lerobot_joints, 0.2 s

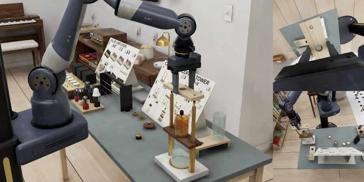R joints 50 35 72 0 73 55, 382 -378 336, 0 0 -100, -97 25 0, 55. Torso joints 573. Base. Camera -497 -1098 762, 63 69 -36, 73 -68 -2
{"j1.pos": 49.7, "j2.pos": 34.7, "j3.pos": 72.0, "j4.pos": 0.2, "j5.pos": 73.2, "j6.pos": 54.7, "grip.pos": 50, "t1.pos": 572.8, "forward.pos": 0.0, "left.pos": 0.0, "turn_left.pos": 0.0}

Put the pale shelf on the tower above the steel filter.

{"j1.pos": 49.7, "j2.pos": 34.9, "j3.pos": 72.3, "j4.pos": 0.2, "j5.pos": 72.6, "j6.pos": 54.7, "grip.pos": 41, "t1.pos": 572.8, "forward.pos": 0.1, "left.pos": 0.0, "turn_left.pos": 0.0}
